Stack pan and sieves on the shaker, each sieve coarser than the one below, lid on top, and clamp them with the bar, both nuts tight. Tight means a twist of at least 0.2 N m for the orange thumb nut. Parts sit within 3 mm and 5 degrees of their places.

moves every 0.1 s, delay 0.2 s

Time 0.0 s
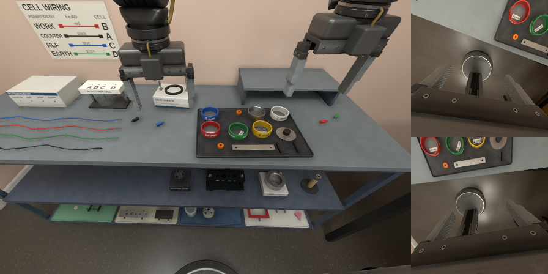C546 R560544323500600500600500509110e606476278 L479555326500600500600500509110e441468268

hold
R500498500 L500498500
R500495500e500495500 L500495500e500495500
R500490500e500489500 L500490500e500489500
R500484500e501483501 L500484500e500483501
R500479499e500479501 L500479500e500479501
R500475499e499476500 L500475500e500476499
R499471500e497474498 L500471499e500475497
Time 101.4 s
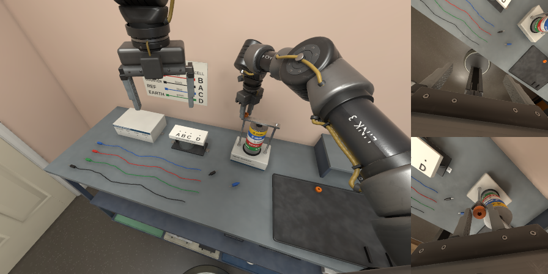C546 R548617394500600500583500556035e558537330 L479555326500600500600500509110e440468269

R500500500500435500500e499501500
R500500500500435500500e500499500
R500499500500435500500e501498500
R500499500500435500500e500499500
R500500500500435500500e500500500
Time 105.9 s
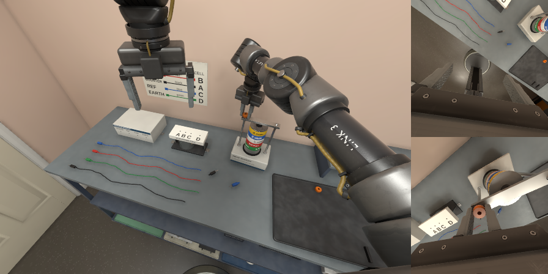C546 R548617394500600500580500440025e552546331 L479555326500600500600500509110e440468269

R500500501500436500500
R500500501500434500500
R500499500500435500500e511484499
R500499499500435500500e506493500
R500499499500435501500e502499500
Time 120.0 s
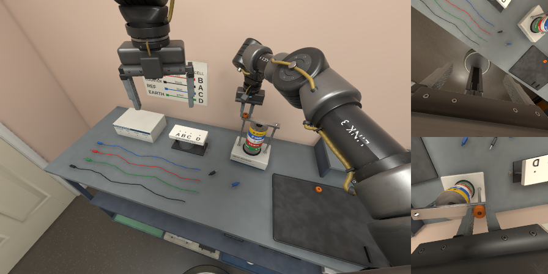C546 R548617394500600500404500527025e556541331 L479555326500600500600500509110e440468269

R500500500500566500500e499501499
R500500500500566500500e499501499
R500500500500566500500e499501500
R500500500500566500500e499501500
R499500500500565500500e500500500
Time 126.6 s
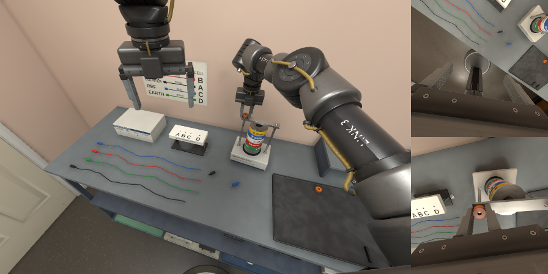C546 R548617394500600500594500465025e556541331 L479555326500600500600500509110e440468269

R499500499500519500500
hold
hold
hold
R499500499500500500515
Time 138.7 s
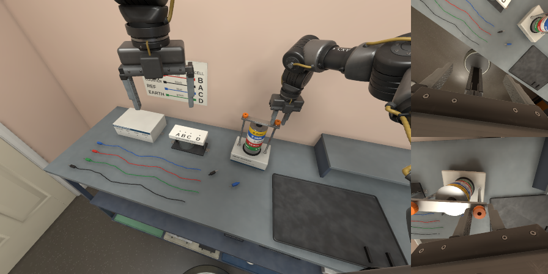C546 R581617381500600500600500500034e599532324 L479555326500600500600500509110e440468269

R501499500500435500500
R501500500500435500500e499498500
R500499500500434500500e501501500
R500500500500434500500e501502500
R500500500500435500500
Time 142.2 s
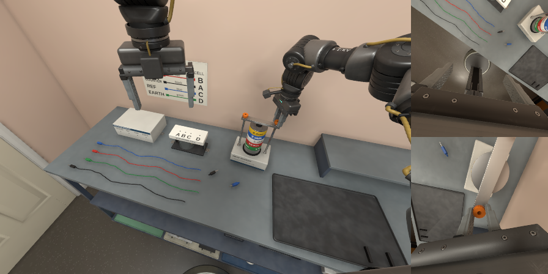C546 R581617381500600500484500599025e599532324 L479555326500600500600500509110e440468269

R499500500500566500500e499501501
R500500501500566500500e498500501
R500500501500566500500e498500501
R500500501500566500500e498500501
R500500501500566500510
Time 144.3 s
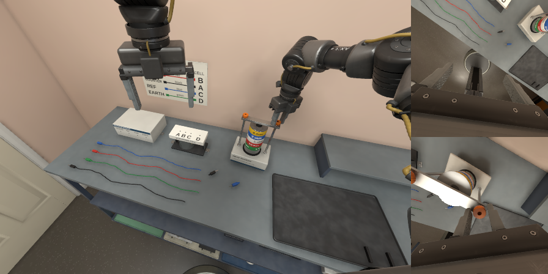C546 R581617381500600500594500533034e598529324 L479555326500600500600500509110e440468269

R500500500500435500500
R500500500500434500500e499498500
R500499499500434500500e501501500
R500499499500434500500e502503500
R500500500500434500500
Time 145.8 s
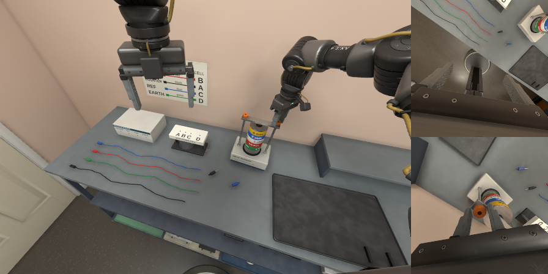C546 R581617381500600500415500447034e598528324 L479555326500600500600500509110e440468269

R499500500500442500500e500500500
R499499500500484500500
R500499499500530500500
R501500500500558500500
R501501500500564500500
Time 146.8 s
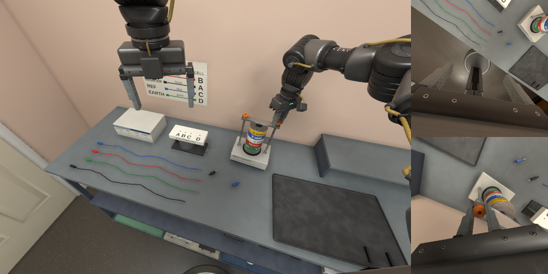C546 R581616381500600500404500473025e599533324 L479555326500600500600500509110e440468269

R500501500500565500500e499501501
R500501500500566500500e499501501
R500501500499566500500e498501501
R500501500499566500500e498501501
R500501500500566500500e499500501
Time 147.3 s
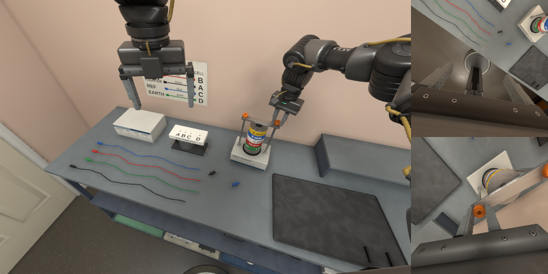C546 R581616381500600500434500575025e599532324 L479555326500600500600500509110e440468269

R500501500500566499500e499499500
R500501500500565499500
R500501500500566500500e499500501
R499501501500566500500e499499500
R500501501500565500500e499499500
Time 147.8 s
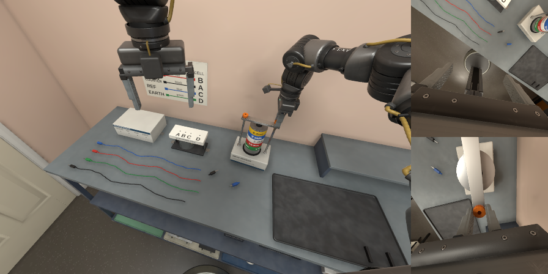C546 R581616381500600500539500592025e599533324 L479555326500600500600500509110e440468269

R500501501500566500500e500501500
R500501501500565500500e500500500
R500501501500566500510
R500501501500566500509e501506501
R500501501500562500500e501503500
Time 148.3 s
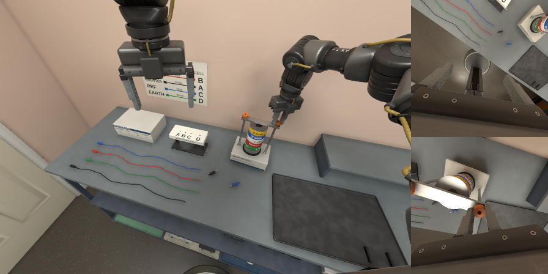C546 R581617381500600500599500517025e599533325 L479555326500600500600500509110e440468269

R500501500500541500500
R500499499500518500500
R500499499
hold
hold
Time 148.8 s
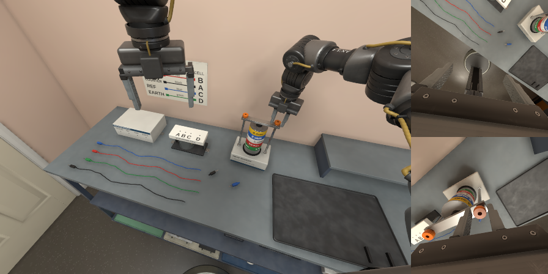C546 R581617381500600500580500440034e600534324 L479555326500600500600500509110e440468269

hold
hold
R500500500500475500500
R499500499500450500500e497490499
R499499499500436500500
R500499500500435500500
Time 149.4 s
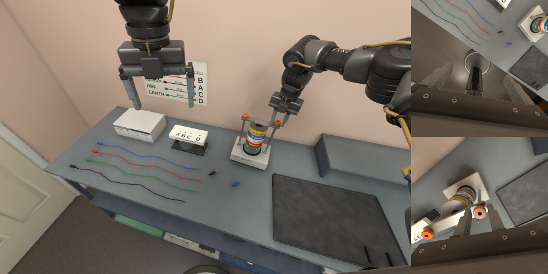C546 R581617381500600500586500448034e599534324 L479555326500600500600500509110e440468269

R500500500500435500500
R500499500500434500500e499496499
R500500500500434500500
R501500500500435500500e500500500
R500500500500435500500
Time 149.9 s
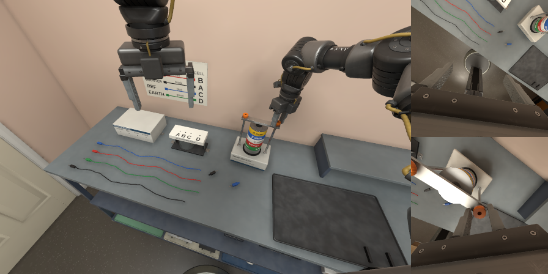C546 R581617381500600500585500553034e598529324 L479555326500600500600500509110e440468269

R500499500500435500500e501501500
R499499500500435500500
R500500500500434500500e501501500
R500500500500434500500e501502500
R500500500500435501500e502503500
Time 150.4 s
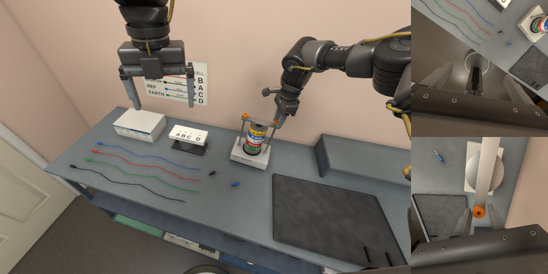C546 R581617381500600500490500599034e598529324 L479555326500600500600500509110e440468269

R500500500500435500500e500500500
R500500499500434500500e500499500
R500500499500434500500e500500500
R500499500500434500500e500500500
R500499500500434500500e500500500
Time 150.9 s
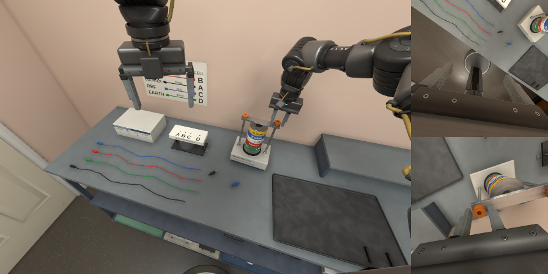C546 R581617381500600500406500534034e598529324 L479555326500600500600500509110e440468269

R500499500500434500500e500500500
R500500500500434500500e500500500
R500500500500435501480e500499500
R500500500500435501500e500499500
R499500499500443500500e501501500
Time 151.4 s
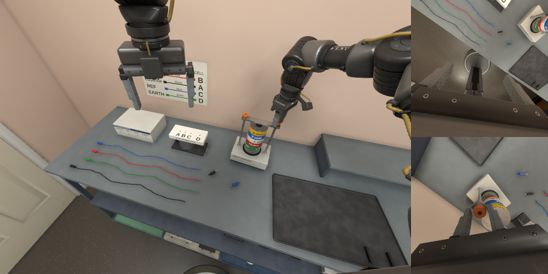C546 R581617381500600500422500438034e598529324 L479555326500600500600500509110e440468269

R500500500500484500500
R500500500500530500500
R500500500500558500500
R500500500500566500500
R500500500500566500500e501505501
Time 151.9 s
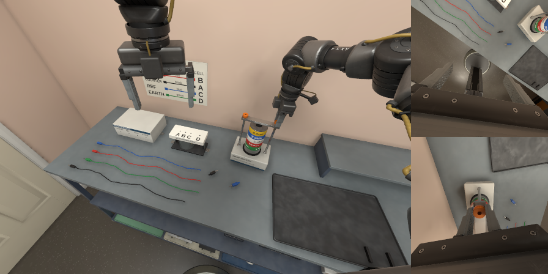C546 R581617381500600500471500404025e598530324 L479555326500600500600500509110e440468269

R500500500500566500500e499501501
R500500500500566499500e498498500
R500500500500566500500e498498501
R500500500500565500500
R500500500500565500500e499500501
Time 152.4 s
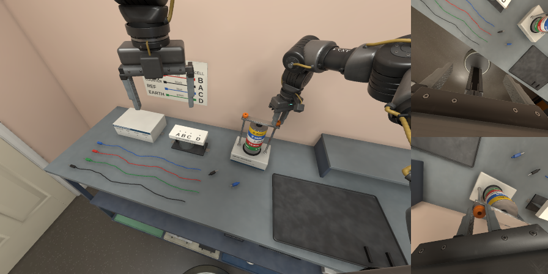C546 R581617381500600500404500473024e599533324 L479555326500600500600500509110e440468269

R500500500500566500500e498498501
R500500500500566500500
R500500500500566500500e498501502
R500500500500566500500e498499501
R500500500500565500500e498499501
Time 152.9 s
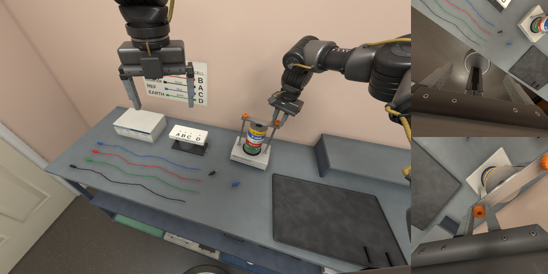C546 R581617381500600500442500582024e600533324 L479555326500600500600500509110e440468269

R500500500500566500500e499501501
R500500500500565500500e498499501
R500500500500565500500e498499501
R500500500500566500500e499501501
R500500500500567500500e499500501
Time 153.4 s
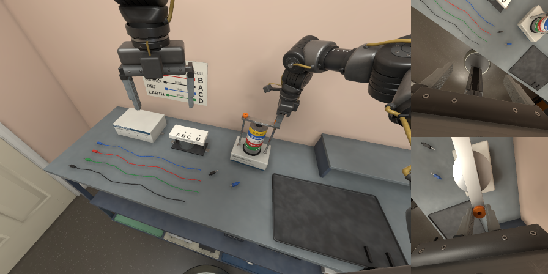C546 R581617381500600500548500587024e599533324 L479555326500600500600500509110e440468269

R500500500500566500500e498499501
R500500500500566500510e498500501
R500500500500566500500
R500500500500562500500
R500500500500541500500
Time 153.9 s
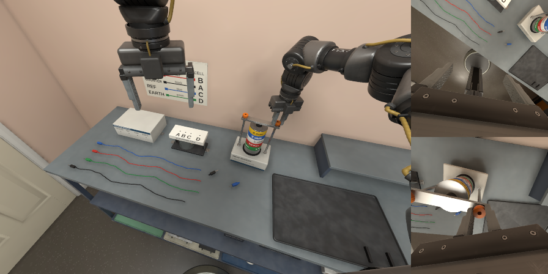C546 R581617381500600500600500506024e599533324 L479555326500600500600500509110e440468269

R500500500500517500500
hold
R500500500500500500500
hold
hold
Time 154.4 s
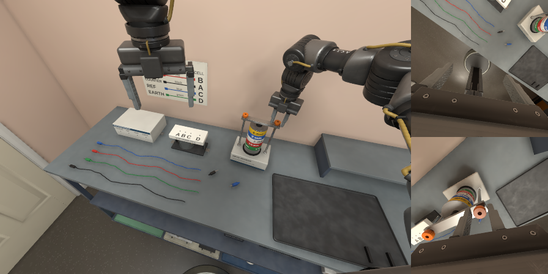C546 R581617381500600500580500440034e600535325 L479555326500600500600500509110e440468268

hold
R500500500500475500500
R500499499500450500500e498489499
R499499499500436500500
R499499499500435500500
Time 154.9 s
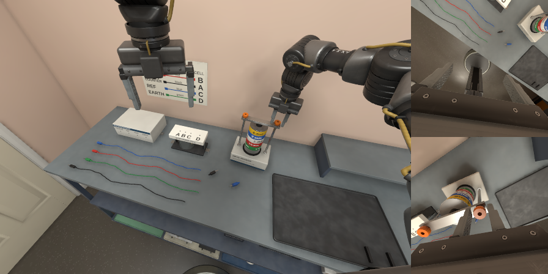C546 R581617381500600500590500457034e599535325 L479555326500600500600500509110e440468268

R499500500500435500500e495488499
R500500500500435500500
R501500500500434500500e499495499
R501500500500434500500
R500499500500435500500e499501501
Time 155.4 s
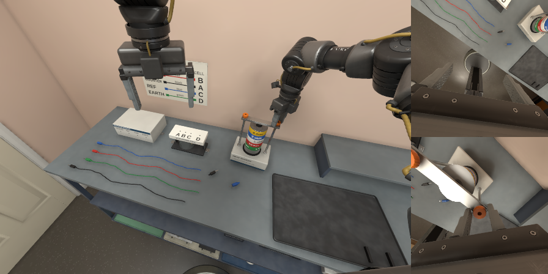C546 R581617381500600500578500562034e598529324 L479555326500600500600500509110e440468269

R500499500500435500500
R500500500500434500500e500502501
R500500500500434500500e500500500
R499500499500435500500e500502501
R500500499500434500500e501501500
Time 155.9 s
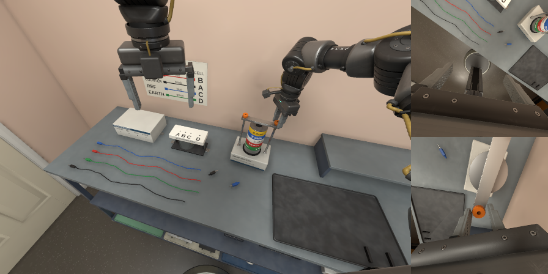C546 R581617381500600500478500598034e598529324 L479555326500600500600500509110e440468269

R500500500500434500500e501502500
R501500500500435500500
R500499500500435500500e500500500
R499499500500434500500e500500500
R499500500500435500500e500501500
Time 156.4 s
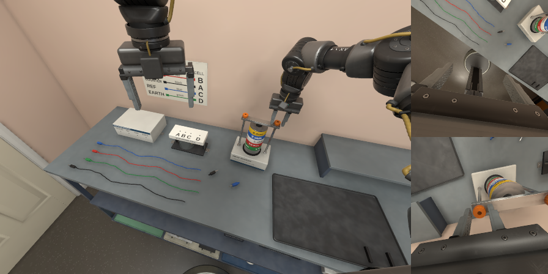C546 R581617381500600500403500523034e598529324 L479555326500600500600500509110e440468269

R500500500500435500500e500500500
R500500500500434500500e501501500
R500500500500434500479
R500500499500434500500e501501500
R500499499499443500500
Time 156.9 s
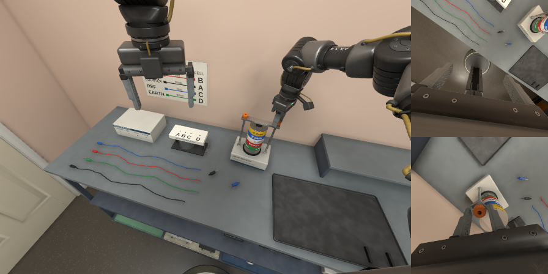C546 R581617381500600500437500422034e598529324 L479555326500600500600500509110e440468269

R500500500499484500500
R501500500500530500500
R500500500500559500500
R500500500500566500500
R500500500500566500500e502507501
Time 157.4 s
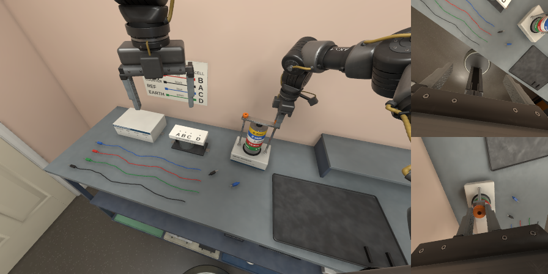C546 R581617381500600500462500408025e598530324 L479555326500600500600500509110e440468269

R500500500500566500500e501502500
R500500500500566500500e500500500
R500500500500566500500e500500500
R500500500500565500500e500499500
R500500500500565500500e500499500
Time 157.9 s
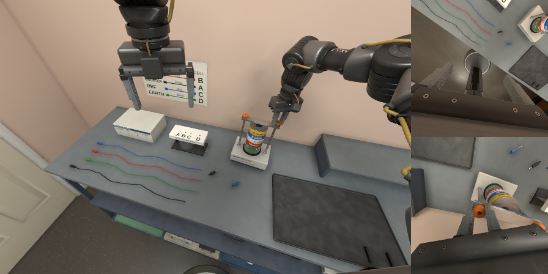C546 R581617381500600500400500496024e599533324 L479555326500600500600500509110e440468269

R500500500500565499500
R500500500500566499500e500501500
R500500500500566500500e499497500
R500500500500565500500
R499500500500566499500e499500500
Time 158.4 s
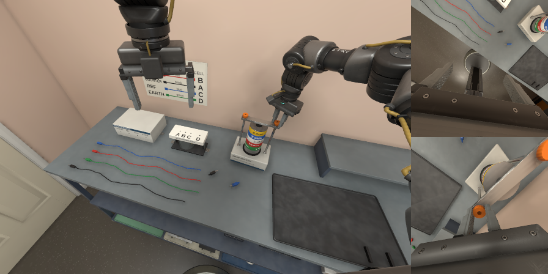C546 R581617381500600500452500588024e599534324 L479555326500600500600500509110e440468269

R499500500500565500500e499500501
R499500500500566500500e498499501
R499500500500566500500e500500500
R499500501500566500500e499500500
R500500501500566500500e498500501
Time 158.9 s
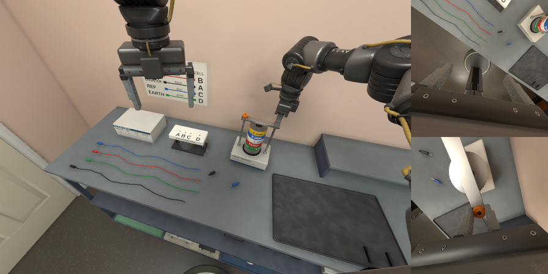C546 R581617381500600500558500581024e599533324 L479555326500600500600500509110e440468269

R500500501500566500500e500501500
R500500501500566500500
R500500501500566500500e500503501
R500500501500562500500
R500500501500540500500e500501500
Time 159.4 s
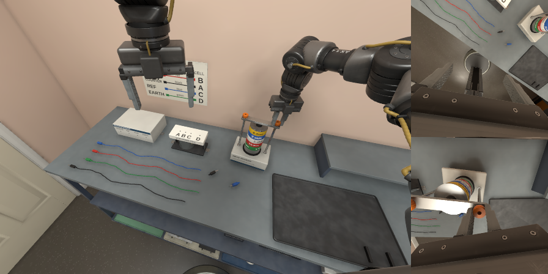C546 R581617381500600500600500495024e600534325 L479555326500600500600500509110e440468269

R500500501500518500500
hold
hold
R500500501500475500510
R500500501500450500500
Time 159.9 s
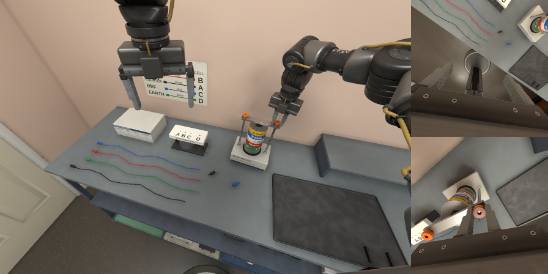C546 R581617381500600500580500440024e599535325 L479555326500600500600500509110e440468269

R500500501500436500500e497487498
R500500500500433500500
R500499499500434500500
R501499499500441500480
R501499499500479500500
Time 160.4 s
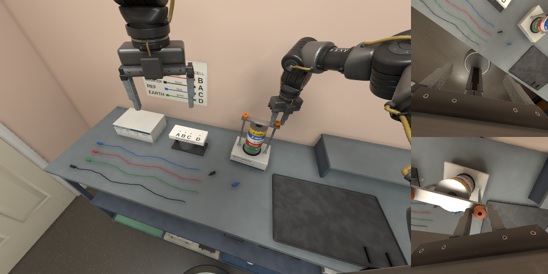C546 R581618381500600500598500522034e598531324 L479555326500600500600500509110e440468269

R500500500500521500500
R500500500500546500500
R500500500500551500500
R500500500500552500500
R500500500500551500500
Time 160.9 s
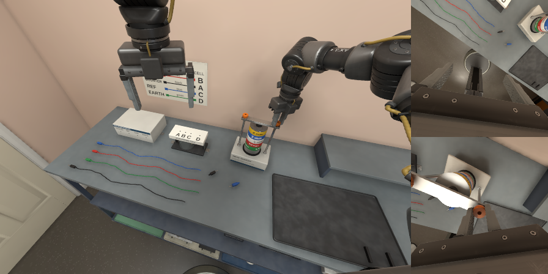C546 R581617381500600500598500519024e598531324 L479555326500600500600500509110e440468269

R500500500500552500500e501504500
R500500500500548500500
R500500500500532500500
R500500500500515500500
hold
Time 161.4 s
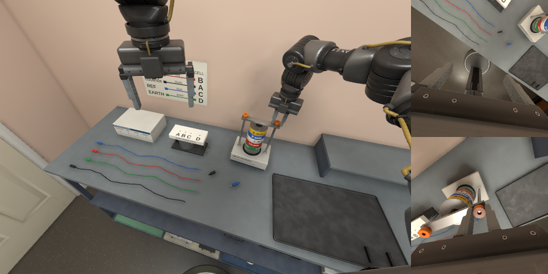C546 R581617381500600500580500440025e599534325 L479555326500600500600500509110e440468269

R500500500
hold
R500500500500500500520
hold
R500499500500499500500
R500498500500497500500
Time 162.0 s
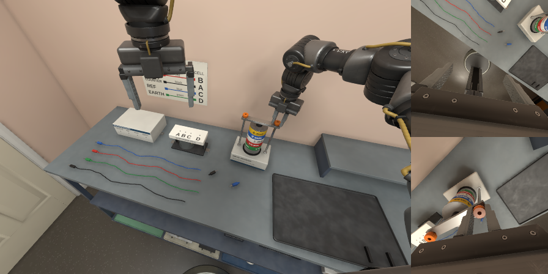C546 R581617381500600500576500435025e600535325 L479555326500600500600500509110e440468269

R500495500500493500500
R499492500500488500500
R499489499500485500500
R499487499500482500500
R500486498500481500500e500485496
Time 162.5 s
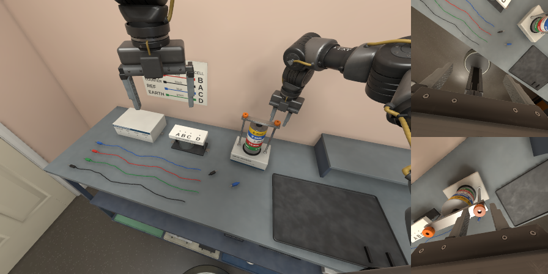C546 R581615381500600500583500444045e599534324 L479555326500600500600500509110e440468269

R499487496500480500500
R496488491500481500500
R493490484500482500500
R490491474500482500500
R486494463500482500500e522481484
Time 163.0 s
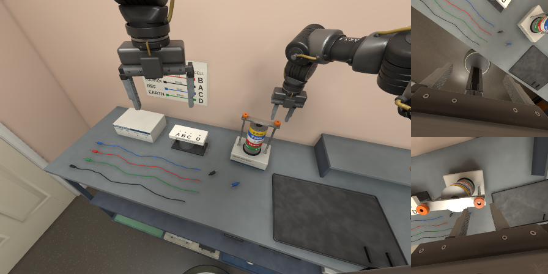C546 R580609379500600500597500474045e600528323 L479555326500600500600500509110e440468269

R483495455500481500500e521480483
R481495452500481500500e519484484
R481495453500482500500e517490486
R482495457499483500500
R486497465499486500500
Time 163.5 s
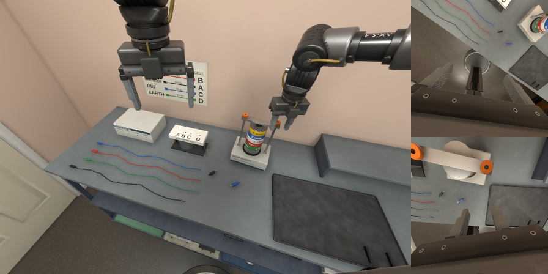C546 R572606359500600501600499506045e609520316 L479555326500600500600500509110e440468269

R490498476499490501500
R494499486499494501500
hold
hold
hold
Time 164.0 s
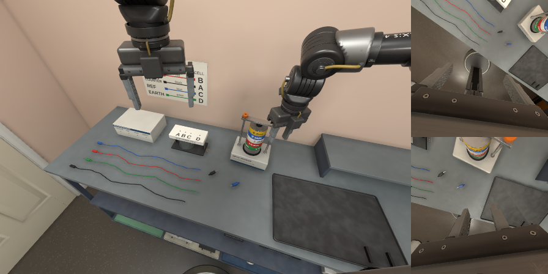C546 R567605346500600500597500524045e614517312 L479555326500600500600500509110e440468269

hold
hold
hold
hold
hold
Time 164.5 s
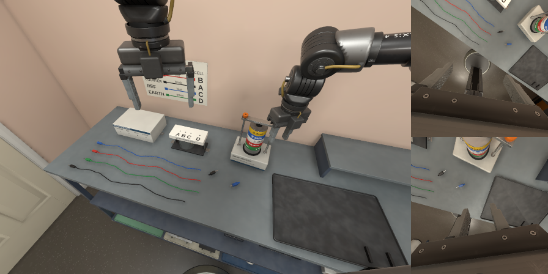C546 R567605346500600500597500524045e614517312 L479555326500600500600500509110e440468269

hold
hold
hold
hold
hold
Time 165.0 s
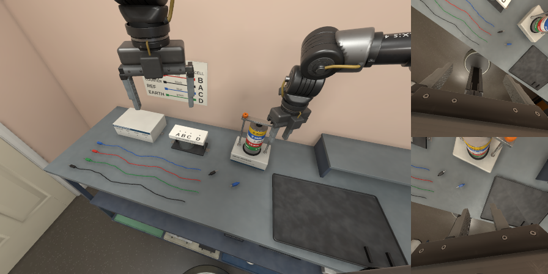C546 R567605346500600500597500524045e614517312 L479555326500600500600500509110e440468269

done
